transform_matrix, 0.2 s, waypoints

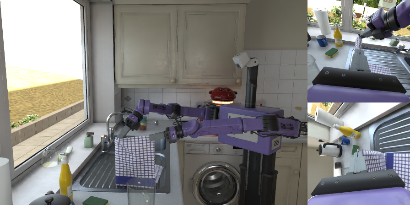R 798 -293 261, 75 1 -66, -50 -66 -57, 2. L 698 -164 268, 68 -69 -24, -72 -70 -4, 3. Camera 1502 753 634, -66 -74 -15, -75 66 0
right matrix: 0.438 -0.496 0.750 0.798 -0.754 -0.657 0.006 -0.293 0.489 -0.568 -0.662 0.261; gripper: 0.002
left matrix: 0.142 -0.718 0.682 0.698 -0.196 -0.695 -0.691 -0.164 0.970 -0.036 -0.239 0.268; gripper: 0.003

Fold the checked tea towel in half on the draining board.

right matrix: 0.410 -0.498 0.764 0.818 -0.766 -0.643 -0.009 -0.279 0.496 -0.581 -0.645 0.236
left matrix: 0.179 -0.691 0.701 0.718 -0.144 -0.723 -0.676 -0.148 0.973 0.020 -0.229 0.244; gripper: 0.001
